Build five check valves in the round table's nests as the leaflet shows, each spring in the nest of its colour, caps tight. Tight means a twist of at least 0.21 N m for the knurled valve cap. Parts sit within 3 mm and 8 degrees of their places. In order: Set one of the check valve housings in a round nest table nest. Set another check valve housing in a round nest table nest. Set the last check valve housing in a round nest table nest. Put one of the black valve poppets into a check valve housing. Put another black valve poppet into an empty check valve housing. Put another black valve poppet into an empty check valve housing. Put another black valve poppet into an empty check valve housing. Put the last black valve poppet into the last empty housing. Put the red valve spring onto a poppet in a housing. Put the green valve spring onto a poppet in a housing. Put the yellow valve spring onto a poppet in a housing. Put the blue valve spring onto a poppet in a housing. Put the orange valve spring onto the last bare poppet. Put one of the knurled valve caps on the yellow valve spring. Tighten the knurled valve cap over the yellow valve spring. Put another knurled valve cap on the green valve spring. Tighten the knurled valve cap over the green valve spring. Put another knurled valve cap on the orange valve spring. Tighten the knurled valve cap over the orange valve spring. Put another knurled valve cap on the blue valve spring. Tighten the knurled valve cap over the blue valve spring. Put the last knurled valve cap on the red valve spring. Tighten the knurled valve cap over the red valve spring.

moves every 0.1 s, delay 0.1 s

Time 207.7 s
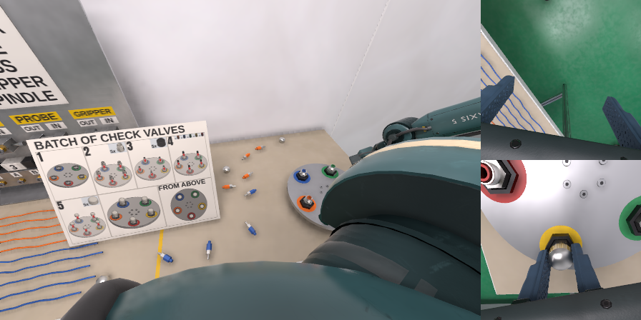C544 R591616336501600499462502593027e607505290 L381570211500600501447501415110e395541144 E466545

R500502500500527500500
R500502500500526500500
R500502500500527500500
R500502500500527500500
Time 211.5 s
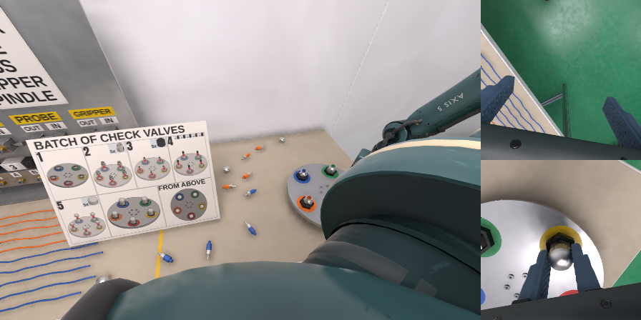C544 R590616336499600501577502437027e594495303 L381570211500600501447501415110e395541144 E466545

R500500500500504500500
R500500500500504500500
R500500500500504500500
R500500500500504500500
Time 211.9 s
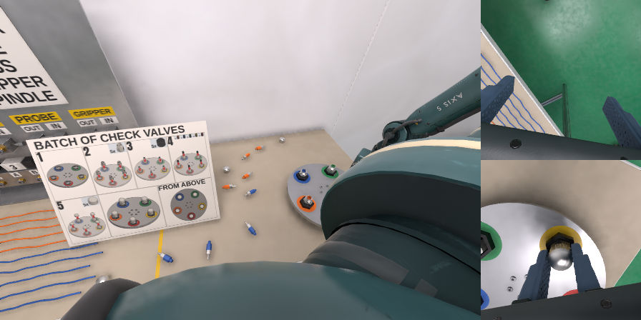C544 R590616336499600501574502433027e593494304 L381570211500600501447501415110e395541144 E466545

hold
R500500500500502500500
R500500500500502500500
R500500500500503500500
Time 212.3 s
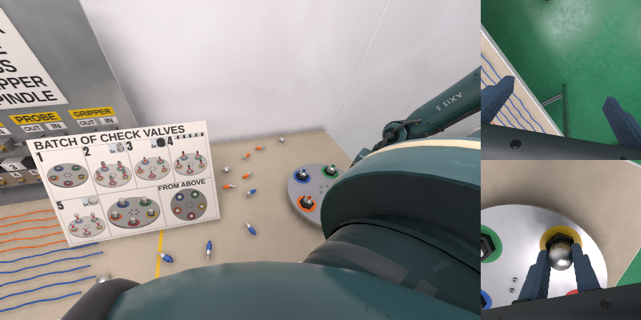C544 R590616336499600502572502431027e593494304 L381570211500600501447501415110e395541144 E466545

hold
R500500500500502500500
R500500500500502500500
R500500500500503500500
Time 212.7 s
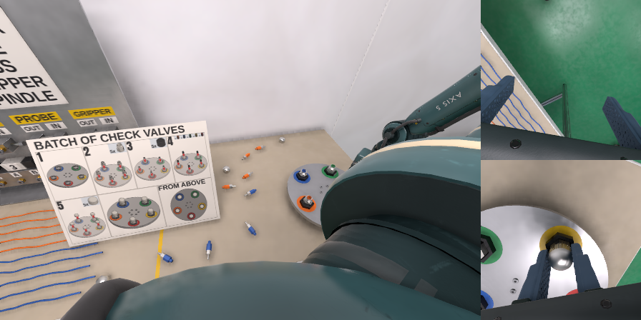C544 R590616336499600502570502429027e593494304 L381570211500600501447501415110e395541144 E466545

hold
R500500500500499500500
hold
hold
